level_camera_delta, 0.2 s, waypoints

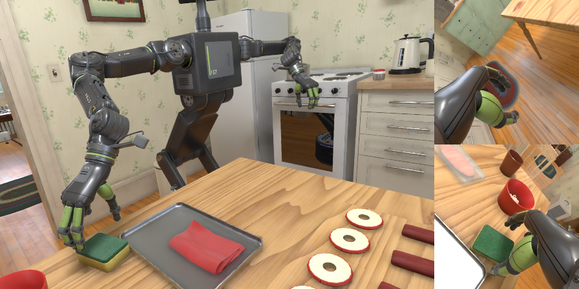R -283 313 474, 1 100 0, -44 0 -90, 83, tips 15 -3 124, 24 96 126, 6 96 125, -10 40 66, -22 39 59. L 361 231 1143, 1 100 0, -49 0 87, 47, tips 15 -16 124, 24 -78 125, 6 -78 125, -10 -40 66, -21 -39 59. Camera 383, -3 31 95, 99 10 0

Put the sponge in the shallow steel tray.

R498509499499500500499t500500500i500500500m500500500r500500500l500500500 L500500500500500500501t500501499i500500500m500500500r500500500l501500499
